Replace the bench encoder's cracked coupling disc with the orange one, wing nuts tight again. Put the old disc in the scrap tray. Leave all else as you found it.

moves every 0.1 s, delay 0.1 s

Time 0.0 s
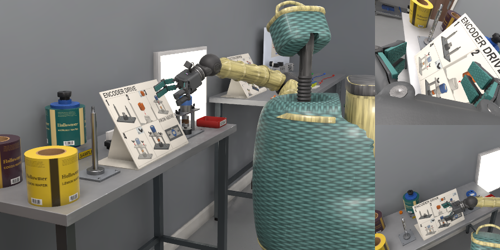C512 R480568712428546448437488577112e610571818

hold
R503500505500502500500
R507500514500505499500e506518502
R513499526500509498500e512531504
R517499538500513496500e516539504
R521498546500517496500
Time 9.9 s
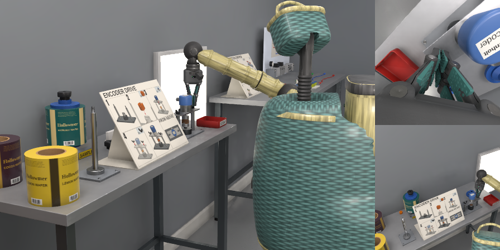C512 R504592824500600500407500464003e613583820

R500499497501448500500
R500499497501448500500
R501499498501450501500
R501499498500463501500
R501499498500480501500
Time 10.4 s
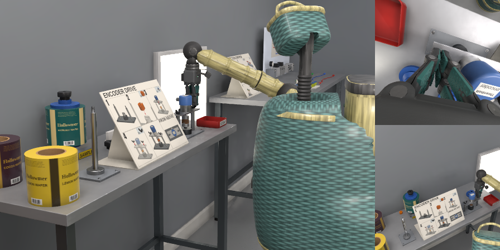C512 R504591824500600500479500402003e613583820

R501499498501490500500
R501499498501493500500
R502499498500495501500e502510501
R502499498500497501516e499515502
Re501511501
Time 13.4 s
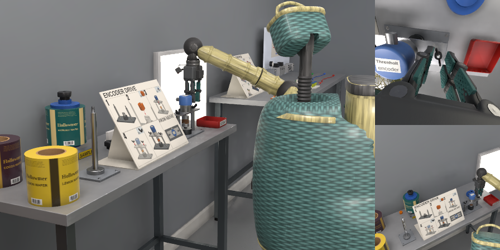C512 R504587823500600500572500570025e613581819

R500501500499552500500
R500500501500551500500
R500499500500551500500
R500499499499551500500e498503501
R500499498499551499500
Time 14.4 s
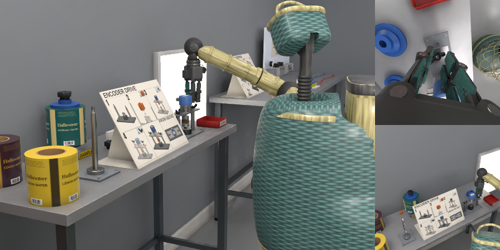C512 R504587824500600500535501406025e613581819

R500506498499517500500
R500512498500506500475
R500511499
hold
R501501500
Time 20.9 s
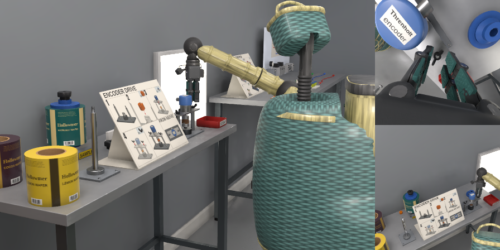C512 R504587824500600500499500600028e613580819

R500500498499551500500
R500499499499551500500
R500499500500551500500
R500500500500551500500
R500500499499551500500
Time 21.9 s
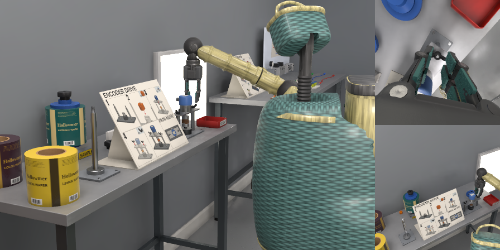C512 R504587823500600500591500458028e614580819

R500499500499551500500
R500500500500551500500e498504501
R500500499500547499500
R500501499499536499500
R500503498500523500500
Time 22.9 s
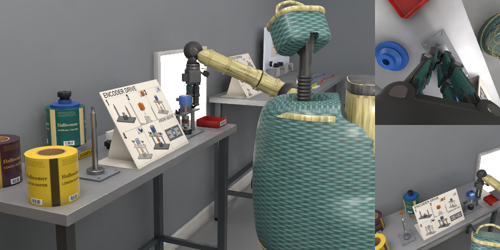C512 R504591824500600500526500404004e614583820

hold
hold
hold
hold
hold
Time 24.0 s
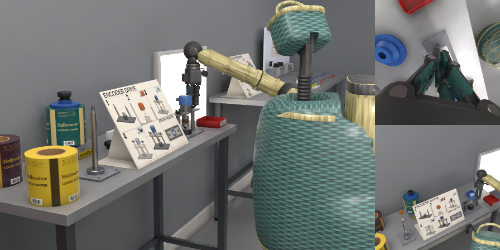C512 R504591824500600500563500422003e614582820

R500498499501449501500
R500498499501449500500
R500498499500448500500
R500498499501448500500
R501498498501449501500
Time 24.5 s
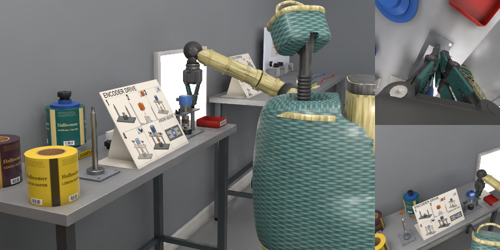C512 R504591824500600500600500509003e614582820

R501498499501449501500
R501498499501448500500
R501498498501448500500
R501498498501448501500
R501498499501448501500
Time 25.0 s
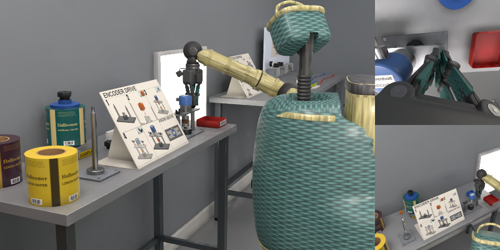C512 R504591824500600499557500582003e614582820

R501498499501449501500
R501498499501449501500
R501498499501448501500
R501498499501448502500
R501498499500448502500
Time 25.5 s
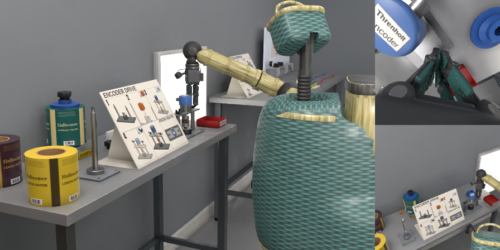C512 R504591824500600500455500589003e614582820

R502498500500449501500
R502498500500449501500
R501498500500448501500
R501498500500448501500
R501498500500449500500
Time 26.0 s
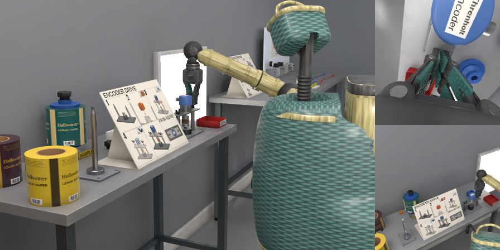C512 R504591824500600500401500513003e614583820

R501498500500449500500
R501498500501448500500
R501498500501448501500
R501498500501449500500
R500498500501449500500
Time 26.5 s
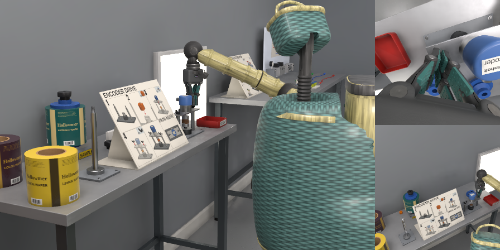C512 R504591824500600499427500432003e614583820

R500498500501448501500
R500498500501452501500
R500498500501469501500
R500498499501485501500
R500499499501492501500e498507501
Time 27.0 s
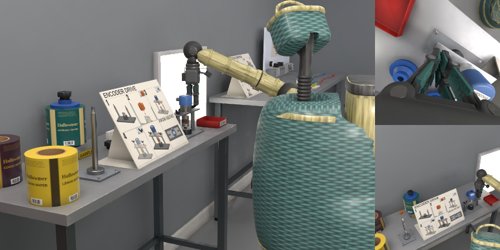C512 R504591824501600500488500401003e614583820

R500499499501494501500
hold
Re499506501
hold
hold
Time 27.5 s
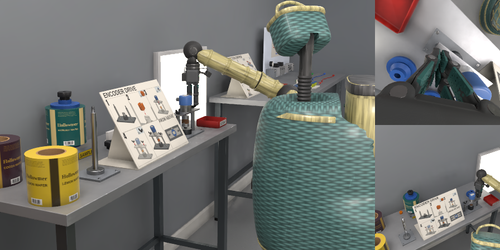C512 R504591824501600500492500400003e612586820

hold
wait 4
R500497499500500501522
R500494499
R500491499
R500492498e501494499
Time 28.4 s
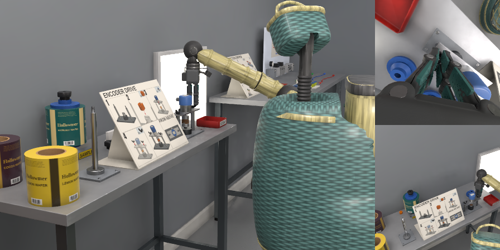C512 R504590824500600500492500400027e612585820

R499495498e502495499
hold
hold
hold
hold
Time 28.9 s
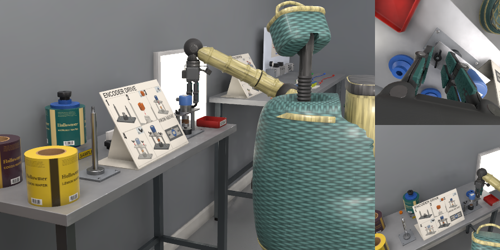C512 R504588824500600500492500400028e612583820

hold
R500498499500502500500
R501497500500504500500
R501498500500505500500
R500500499500504500500
R500504499500503500500
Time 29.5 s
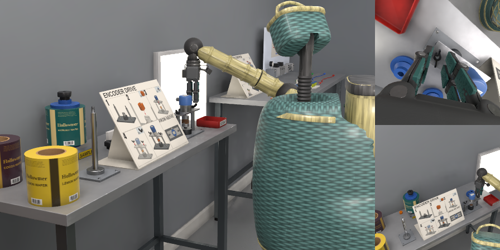C512 R504587824500600500486500401028e612583820

R500508500
R500509500
R500507500
hold
R500500499
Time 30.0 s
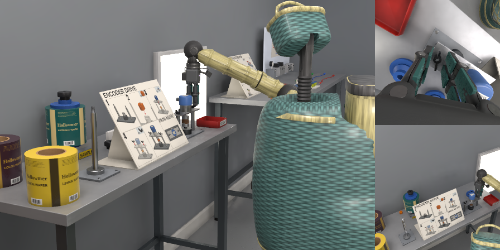C512 R504591824500600500484500401028e613585820

R500499498501500500472
hold
hold
R499498499500500500500
hold
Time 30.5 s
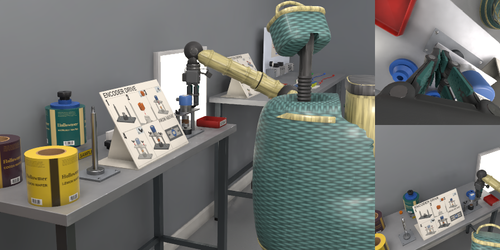C512 R505591824500600500484500401003e613585820

hold
R500498499500500500518
hold
hold
hold
hold
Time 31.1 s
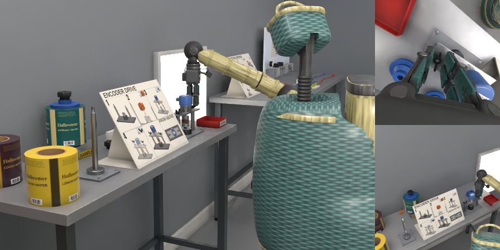C512 R504591824500600500484500401024e613585820

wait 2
R500500499e502497500
Re502496500
Re504495500
Re504495500
Re504493500
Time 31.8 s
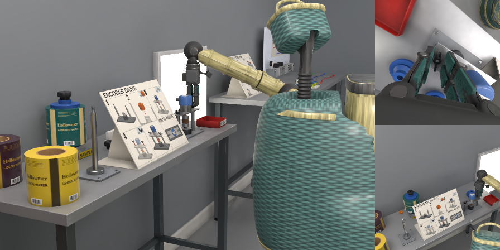C512 R504591824500600500484500401024e614582820

R500500499e505493500
Re505492500
Re505492500
Re505492500
Re505491500
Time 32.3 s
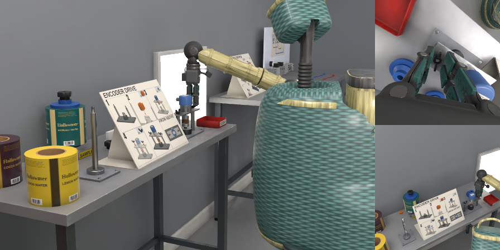C512 R504591824500600500484500401024e617577820

Re505490500
Re505489500
Re505489500
Re505489499
Re505489499
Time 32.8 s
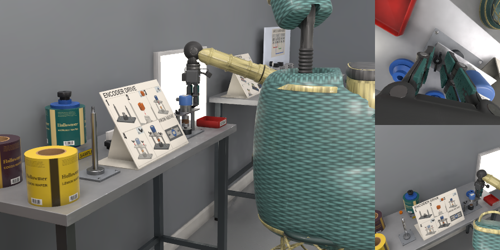C512 R504591824500600500484500401024e619571820

Re505488499
Re504490499
Re503493499
R500499499e502496500
R499498499e502497500
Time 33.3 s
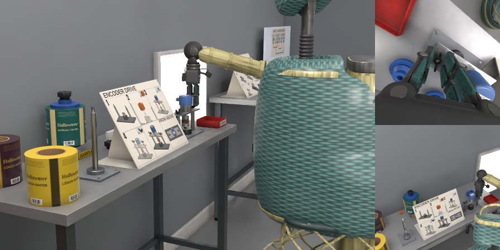C512 R505591824500600500485500401024e620566820

hold
hold
hold
R500491499500522500500
R500484499500543499500
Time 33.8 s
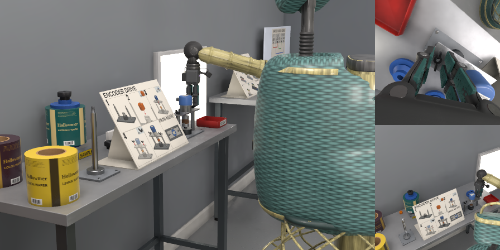C512 R504589824500600500463500407024e620565820

R500487498500551499500
R500494498500551500500
R500499499499551500500
R500500499499552500500
R500500499500552500500
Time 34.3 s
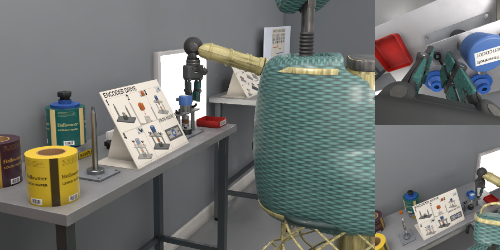C512 R504587824500600500402500478024e619563820

R500500500500551500500
R500500500499551500500
R500500500499552500500
R500500499499552500500
R500499499500551500500
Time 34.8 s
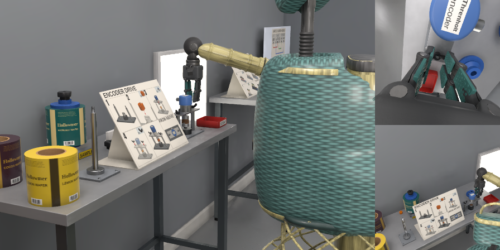C512 R504587824500600500427500569024e620564820

R501499499500551499500
R500499499499551500500
R500499499499551500500
R500499499500552500500
R500499499500552500500
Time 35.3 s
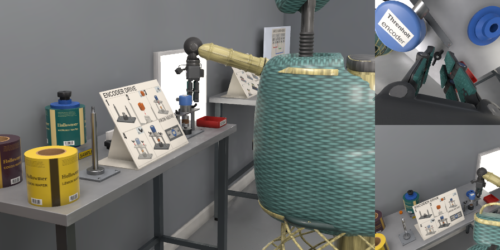C512 R504587824500600500516500599024e620564820

R500499499500551500500
R500499499500551500500
R500499498499552500500
R500499498499552500500
R499499499500551499500
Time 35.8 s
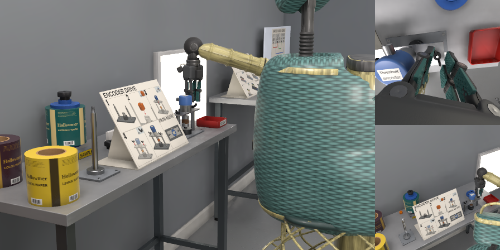C512 R505587824500600500591500542024e620564820

R499499499500551499500
R500500498500552500500
R500500498500552500500
R500499498499551500500
R500499499499551500500
